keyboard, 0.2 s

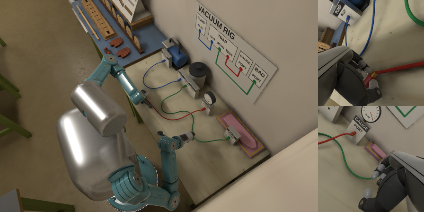R 86 1086 386, 10 99 6, 86 -12 49, 14, tips 17 26 106, 17 68 108, 6 43 74. L -177 1175 725, -20 98 6, -31 0 -95, 4, tips 18 -33 106, 18 -59 108, 6 -45 65. Base. Camera 1179, -5 87 49, 100 6 0

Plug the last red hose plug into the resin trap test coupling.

R> x1 L> r9 x1 thumb -1 2 0 index 0 -1 0 middle 0 0 1
